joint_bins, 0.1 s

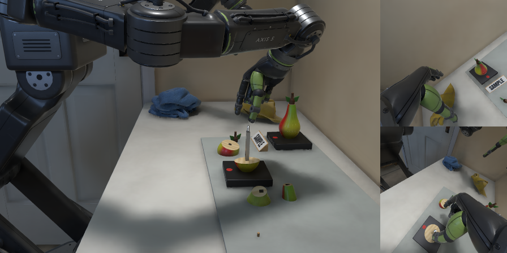R joints 76 31 -75 64 110 -96 -63, 485 -169 154, -28 -18 -94, -24 96 -11, 50, tips 15 2 125, 15 91 126, 6 44 74, -10 40 66, -22 39 60. L joints 65 33 -48 104 42 -98 48, 548 155 251, 0 0 -100, -100 0 0, 96, tips 15 12 123, 21 -106 124, 4 -106 125, -13 -107 122, -28 -104 102. Torso joints 389. Base. Camera 391 -930 382, -4 95 -32, 100 4 -1

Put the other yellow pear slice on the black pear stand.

122 123 130 130 129 137 139 133 128 128 128 128 128 128 128 128 128 128 128 128 128 128 128 128 128 128 128 128 128 128 255 128 128 128 128 128 128 128 128 128 128 128 128 128 128 128 128 128 128 128
